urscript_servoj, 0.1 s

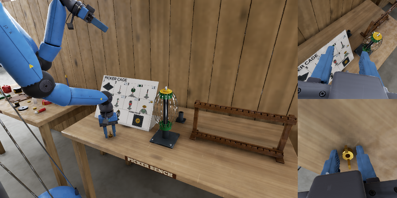R joints -20 11 56 0 -67 -49, 444 -84 767, 0 0 -100, 94 -35 0, 34. L joints -24 22 136 4 -106 -2, 529 3 1315, 69 -38 -61, -47 -88 0, 49. Torso joints 831. Base. Camera 149 -827 1309, 56 72 -40, 78 -62 -3
servoj([-0.3487, 0.1986, 0.9769, -0.0032, -1.1724, -0.8633]) # right
rq_move(164) # right
servoj([-0.4134, 0.3784, 2.3804, 0.0671, -1.8502, -0.0266]) # left
rq_move(123) # left
set_torso([0.831])
set_base([0.000, 0.000, 0.0000])

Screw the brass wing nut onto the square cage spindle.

servoj([-0.3481, 0.2026, 0.9646, -0.0031, -1.1633, -0.8633]) # right
set_base([0.000, 0.000, -0.0002])
